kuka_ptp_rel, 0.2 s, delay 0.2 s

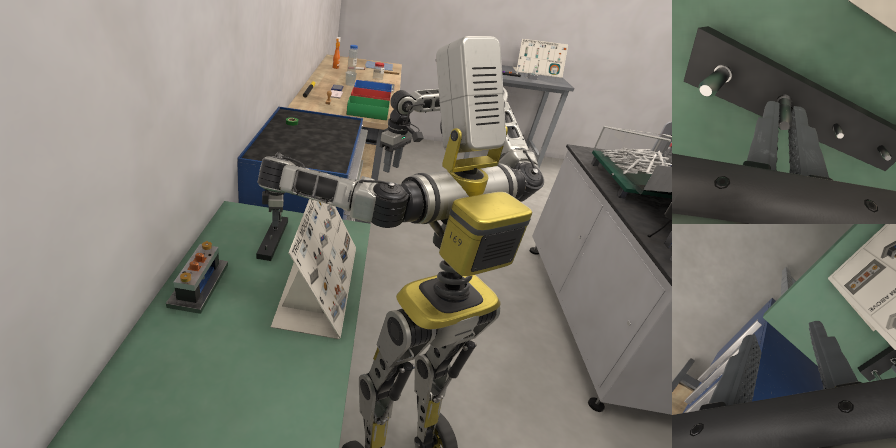R joints 120 15 -98 99 -61 85 -124, 365 4 302, 0 0 -100, -42 91 0, 44. L joints 93 47 -117 73 -80 66 -85, 515 343 56, 0 0 -100, -95 32 0, 11. Torso joints 484. Base. Camera -703 766 910, 73 -40 -55, -42 -90 9

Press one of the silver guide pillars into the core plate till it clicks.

R: PTP_REL {A1 -0.03, A2 -0.03, A3 -0.02, A4 -0.08, A5 -0.01, A6 0.01, A7 -0.05}
L: PTP_REL {A1 1.72, A2 0.61, A3 0.50, A4 0.98, A5 0.17, A6 1.92, A7 0.26}
L: GRIP(0.0)
